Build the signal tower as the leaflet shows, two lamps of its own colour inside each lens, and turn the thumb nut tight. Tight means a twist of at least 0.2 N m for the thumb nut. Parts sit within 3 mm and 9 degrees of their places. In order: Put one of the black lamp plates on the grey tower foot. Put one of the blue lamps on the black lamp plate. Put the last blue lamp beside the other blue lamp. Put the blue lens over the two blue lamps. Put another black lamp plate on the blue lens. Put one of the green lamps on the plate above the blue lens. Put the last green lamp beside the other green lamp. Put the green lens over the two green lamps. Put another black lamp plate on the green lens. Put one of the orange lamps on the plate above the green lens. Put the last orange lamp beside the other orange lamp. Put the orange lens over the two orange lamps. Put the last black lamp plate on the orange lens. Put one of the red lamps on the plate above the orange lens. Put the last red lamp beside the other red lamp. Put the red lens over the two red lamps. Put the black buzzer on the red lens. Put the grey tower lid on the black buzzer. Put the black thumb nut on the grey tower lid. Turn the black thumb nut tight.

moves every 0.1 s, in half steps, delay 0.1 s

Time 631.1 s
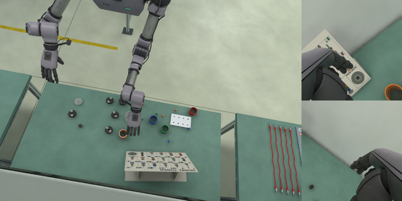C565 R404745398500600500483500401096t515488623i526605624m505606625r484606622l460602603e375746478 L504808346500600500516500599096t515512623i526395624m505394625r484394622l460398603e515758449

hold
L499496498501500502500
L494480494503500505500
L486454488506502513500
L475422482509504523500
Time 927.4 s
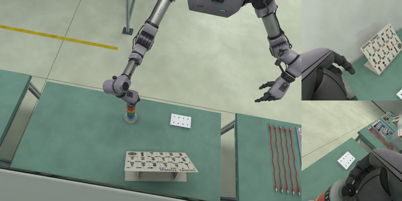C565 R502784378499600500600501493017t513530624i522564624m505562624r489540563l473538557e517727444 L671726365478597512539497592048t515497624i524410626m505457574r489460566l473462559e721725443

R504500502499604498500t506528489i499487496m500488495l500500498
R504500500499604498500t507526490i499489496m500489495r500500497l500500498
R504502500499604498500t507523491i499490497m500490496l500500498
R504502500497604499500t507520493i499491497m500491496r500501497l500501498
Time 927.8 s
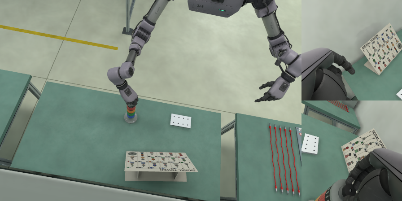C565 R502784378499600501560501420016t513531624i522563624m505562624r489540560l473538554e517743471 L671726365478597512539497592048t515497624i524410626m505457574r489460566l473462559e721725443

R504502500497604499500t506518494i499492498m500493497l500501498
R504502500498604501500t505516495i499492498r500501498l500501498
R504502500500606500500i499493498r500501499
R505502497500604500500t504515496m500494498r500501499l500501499
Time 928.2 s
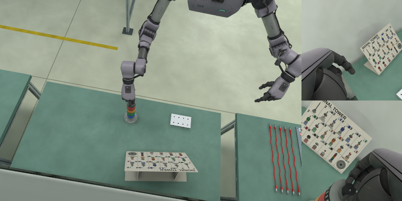C565 R502784378500600500497500400017t515531624i522564625m505562624r488541557l473539552e528749477 L671726365478597512539497592048t515497624i524410626m505457574r489460566l473462559e721725443

R503502498501604502500t504516495i499492497m500493497r500501499
R503502498501606502500t504517494i499491497r500501499l500501499
R502502496501606502500
R502502496501606502500t504520493i499490497m500492497
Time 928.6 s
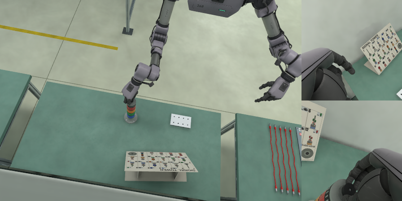C565 R502784378501600500428501430017t515531624i522565624m505562624r488542556l472540551e545751471 L671726366478597512539497592048t515497624i524410626m505457574r489460566l473462559e721725443

R502500496501606502500t504522492i499488497m500491496
R502500496503604501500
R501500497503606501500t504522492
R501500497503604501500
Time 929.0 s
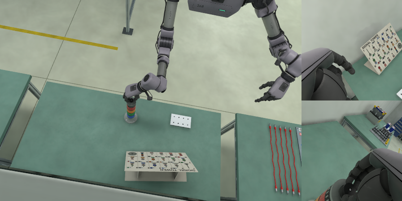C565 R502784378501600499401501511017t515531624i522564625m505561624r488543556l472540551e552742451 L671726366478597512539497592048t515497624i524410626m505457574r489460566l473462559e721725443

R501500497503604501500t504521493i499489497m500492497
R499500498503602501500
R499500498502602499500t504519493i499490496
R497500499502592499500t504518494i499490497m500493497
